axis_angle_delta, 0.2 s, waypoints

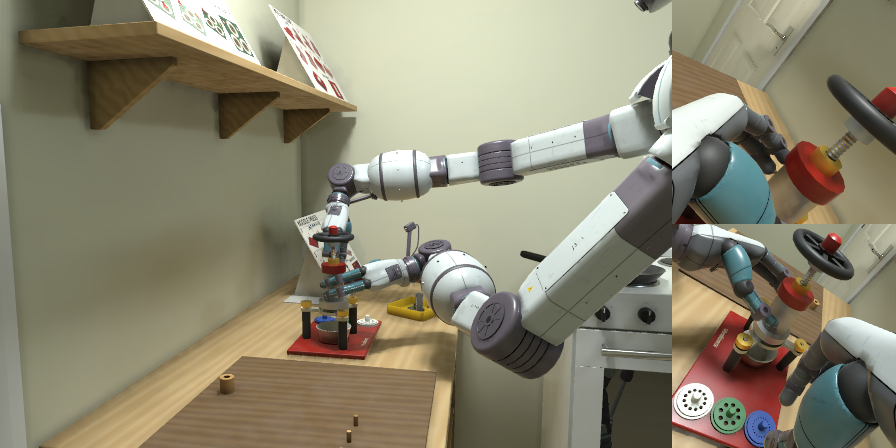R 836 -313 168, 0 0 -100, -5 100 0, 15, tips 22 33 153, 23 83 155, 9 54 93. L 766 -131 152, 94 -5 -34, -5 -100 0, 68, tips 21 -14 153, 34 -102 154, 9 -102 155. Base. Camera 281 1089 457, 37 -92 -12, -93 -37 -1

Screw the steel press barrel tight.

right position: 0.0 0.0 0.0; gripper: 1.5; thumb: 0.0 0.0 0.0; index: 0.0 0.0 0.0; middle: 0.0 0.0 0.0
left position: 0.0 -0.1 -0.1; rotation: -0.26 0.55 0.80 0.4; gripper: 6.8; thumb: 0.0 -0.1 0.0; middle: 0.0 0.0 0.0
base: 0.0 0.0 0.0
